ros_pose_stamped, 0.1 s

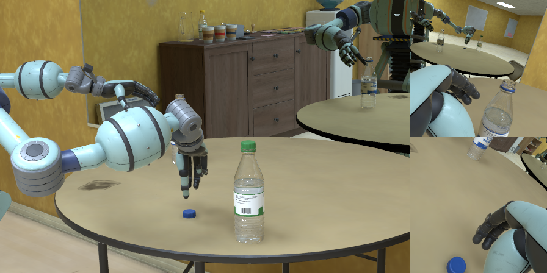R 400 -578 822, 1 4 -100, 85 52 3, 50, tips 15 14 124, 24 79 126, 6 80 126, -10 40 66. L 671 -122 926, 12 -78 -61, -97 2 -23, 88, tips 15 5 124, 21 -98 125, 4 -98 125, -13 -99 121. Camera -678 -1660 1294, 71 67 -22, 68 -73 -3
right_pose: {position: {x: 0.4003, y: -0.5781, z: 0.8216}, orientation: {x: -0.488, y: -0.873, z: -0.022, w: 0.004}}
right_gripper: {position: 0.0504}
right_thumb: {thumb_x: 0.0150, thumb_y: 0.0141, thumb_z: 0.1243}
right_index: {index_x: 0.0238, index_y: 0.0792, index_z: 0.1255}
right_middle: {middle_x: 0.0061, middle_y: 0.0799, middle_z: 0.1256}
right_ring: {ring_x: -0.0102, ring_y: 0.0401, ring_z: 0.0658}
left_pose: {position: {x: 0.6712, y: -0.1219, z: 0.9262}, orientation: {x: 0.590, y: -0.676, z: 0.374, w: 0.234}}
left_gripper: {position: 0.0882}
left_thumb: {thumb_x: 0.0148, thumb_y: 0.0050, thumb_z: 0.1240}
left_index: {index_x: 0.0212, index_y: -0.0981, index_z: 0.1254}
left_middle: {middle_x: 0.0041, middle_y: -0.0984, middle_z: 0.1253}
left_ring: {ring_x: -0.0126, ring_y: -0.0988, ring_z: 0.1215}

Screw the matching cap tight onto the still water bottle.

right_pose: {position: {x: 0.4084, y: -0.5721, z: 0.8167}, orientation: {x: -0.462, y: -0.887, z: 0.001, w: 0.002}}
right_gripper: {position: 0.0502}
right_thumb: {thumb_x: 0.0150, thumb_y: 0.0143, thumb_z: 0.1243}
right_index: {index_x: 0.0237, index_y: 0.0788, index_z: 0.1255}
right_middle: {middle_x: 0.0062, middle_y: 0.0790, middle_z: 0.1256}
right_ring: {ring_x: -0.0102, ring_y: 0.0401, ring_z: 0.0657}
left_pose: {position: {x: 0.6954, y: -0.1245, z: 0.9146}, orientation: {x: 0.641, y: -0.579, z: 0.417, w: 0.284}}
left_thumb: {thumb_x: 0.0148, thumb_y: 0.0049, thumb_z: 0.1240}
left_index: {index_x: 0.0213, index_y: -0.0987, index_z: 0.1250}
left_middle: {middle_x: 0.0041, middle_y: -0.0980, middle_z: 0.1253}
left_ring: {ring_x: -0.0126, ring_y: -0.0985, ring_z: 0.1215}
